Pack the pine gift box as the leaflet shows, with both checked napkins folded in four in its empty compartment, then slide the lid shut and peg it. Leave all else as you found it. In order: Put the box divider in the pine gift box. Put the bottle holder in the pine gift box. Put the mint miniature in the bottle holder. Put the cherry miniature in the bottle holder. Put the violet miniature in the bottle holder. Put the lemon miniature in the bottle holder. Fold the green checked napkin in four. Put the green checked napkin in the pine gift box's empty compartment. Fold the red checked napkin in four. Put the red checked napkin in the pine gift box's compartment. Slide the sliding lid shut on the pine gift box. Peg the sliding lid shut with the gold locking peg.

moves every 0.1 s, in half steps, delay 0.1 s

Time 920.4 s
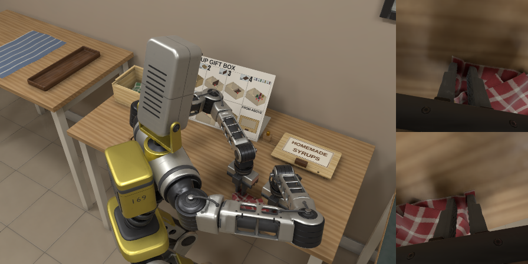C542 R567784455500600500576500435017e566704388 L538784480500600500576500435017e509724546

L500506500500500500500
hold
R500506500500500500497 L501506499500500500496
hold
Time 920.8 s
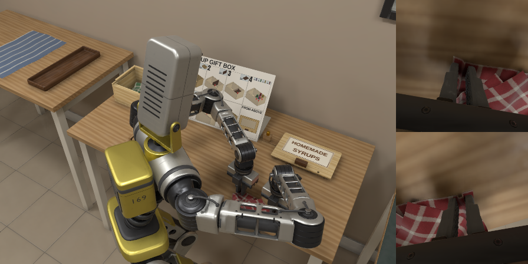C542 R567784455501600500576500435012e566704388 L538784480500600500576500434013e509724546

L501506501
hold
R500506500499500501497 L501506501500500500497
R499506501
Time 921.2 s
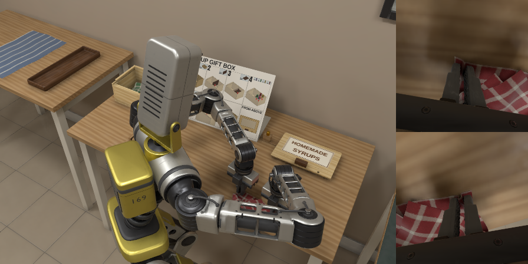C542 R567784455501600500576500435006e566704388 L538784480500600500575500434002e509724546

L501506501500500500505
hold
hold
R500506500501500501490 L501506501501500501495
